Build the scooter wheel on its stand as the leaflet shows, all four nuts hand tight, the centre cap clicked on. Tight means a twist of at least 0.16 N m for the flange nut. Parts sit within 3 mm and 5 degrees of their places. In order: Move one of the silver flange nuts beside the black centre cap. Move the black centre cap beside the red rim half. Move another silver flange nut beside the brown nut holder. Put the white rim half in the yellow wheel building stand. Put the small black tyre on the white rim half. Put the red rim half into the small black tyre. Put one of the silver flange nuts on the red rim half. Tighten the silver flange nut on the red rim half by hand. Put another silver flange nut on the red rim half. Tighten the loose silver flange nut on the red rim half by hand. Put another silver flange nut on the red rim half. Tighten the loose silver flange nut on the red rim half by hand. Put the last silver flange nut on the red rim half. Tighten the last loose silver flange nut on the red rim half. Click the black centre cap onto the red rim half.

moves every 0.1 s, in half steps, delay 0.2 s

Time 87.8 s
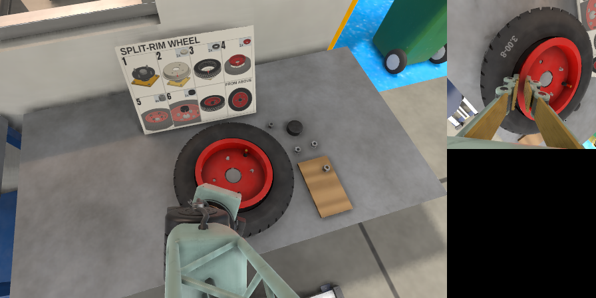C565 R503663287512593536530462588012e520482205

hold
R500502500500500500515
hold
R501500498498500499496
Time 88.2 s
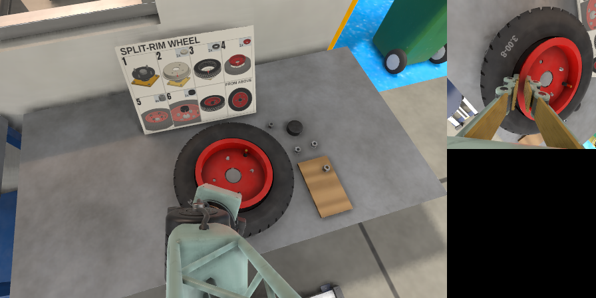C565 R503663287512593536530462587015e520482205

R499498496
R499496496500500500492
R499496498
R501494498499500502505
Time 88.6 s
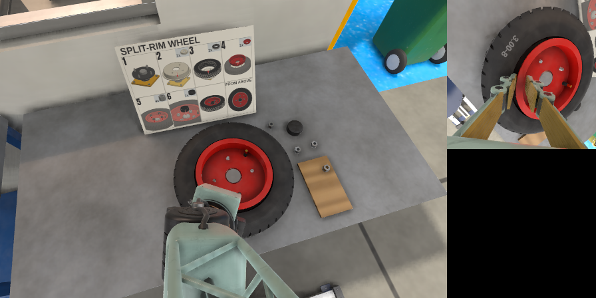C565 R503663287512593536530462588021e520482205

R499494496
R499494496500500500504
R499494496
R499494496498502499503
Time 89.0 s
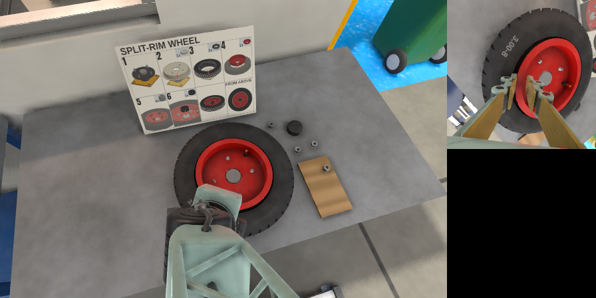C565 R503662287511593536530462588026e521482204

R499494496
R499496498500500500504
hold
hold
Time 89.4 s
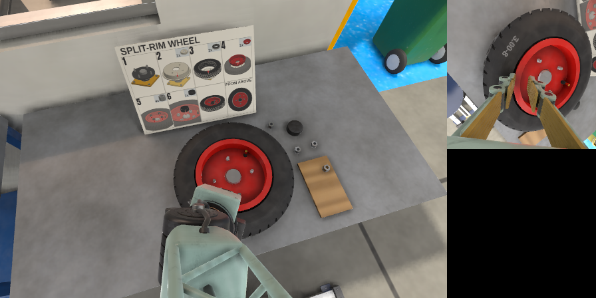C565 R503661286512593536530462588032e521481202

R500500500
hold
hold
R501476496500500500505
R505454497499502502500
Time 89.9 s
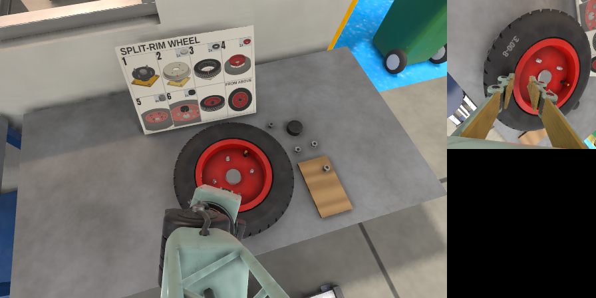C565 R503660286512593536530462588034e521481202

R527452514499508504500
R551468541496516507500
R571480558493524510497
R579484564494530513500
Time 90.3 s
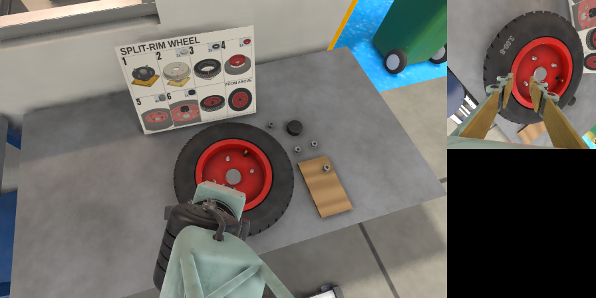C565 R505653287511593536533463587039e526478195

R582490569494540515500
R586492570492550514500
R587498573492550512500
R588500571493548510500
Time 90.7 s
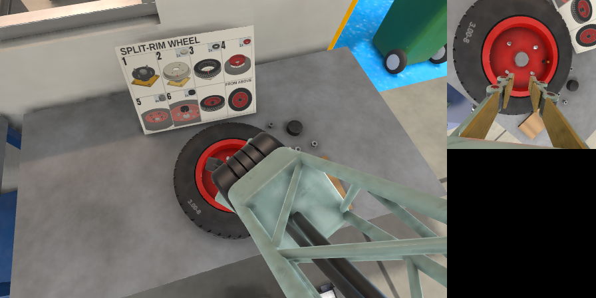C565 R521649300508596528555473579036e534479201

R586504570493548510500
R586512570491548508500
R585524568490548506500
R583536567490550506500
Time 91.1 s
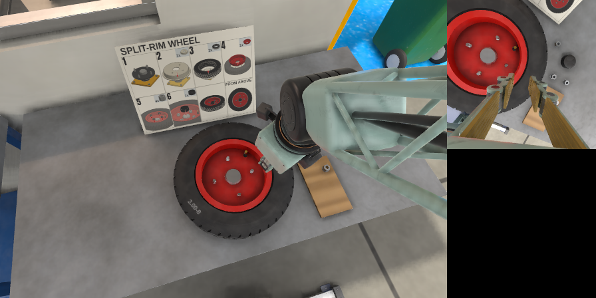C565 R540649315504598517583487554036e542484216

R576554563490552506500
R569568557491550504500
R559576548491544502500
R549578539494538500500
